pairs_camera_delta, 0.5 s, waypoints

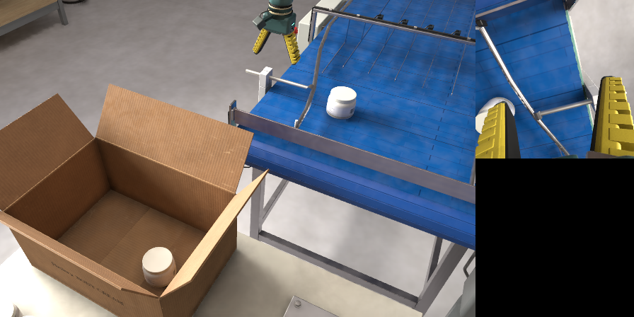R 112 -295 1197, -1 73 68, -87 -34 35, 92. Base. Camera 1010, 0 -74 -68

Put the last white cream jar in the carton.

position x=+191 y=+21 z=+9 rotation rx=+0.1 ry=+0.7 rz=-0.1 | base forward=+0 left=+0 turn_left=+0.0
